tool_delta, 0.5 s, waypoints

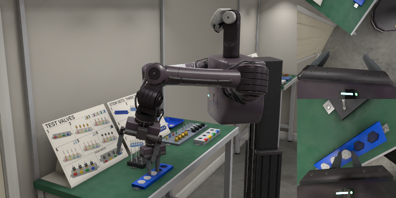R 9 689 1553, 0 100 0, 88 0 48, 30. L -50 459 1170, -24 96 12, 97 25 -2, 110. Base. Camera 1519, 0 22 97, 100 2 0

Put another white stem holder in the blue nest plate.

R500499504500500501470 L500500500500500500500 B500500500
